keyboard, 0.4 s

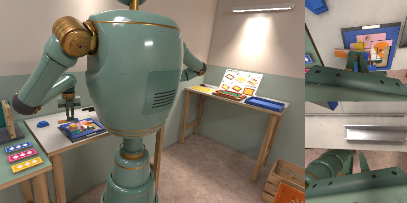R -5 445 1116, -23 97 13, 50 0 87, 20. L -430 437 914, 0 100 0, 89 0 45, 11. Base. Camera 516, 2 32 95, 100 -8 0

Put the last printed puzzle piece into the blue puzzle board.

L> d28 r1 w7 e16 x11
